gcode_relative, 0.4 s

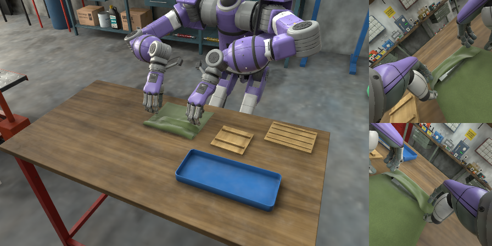R 551 -75 889, 6 2 -100, 96 27 6, 32, tips 15 23 125, 21 70 125, 4 70 125, -13 70 122. L 534 96 889, 6 0 -100, -100 8 -6, 32, tips 15 -23 124, 21 -70 125, 4 -70 126, -13 -70 122. Base. Camera 1262 553 1510, -65 -46 -60, -55 84 -4

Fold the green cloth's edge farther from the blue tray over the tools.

T1 G91 G1 X-61.6 Y-7.7 Z4.9 A-0.8 B3.0 C0.0 S31.6
T2 G91 G1 X-60.2 Y-5.3 Z3.9 A0.2 B3.1 C0.1 S31.6
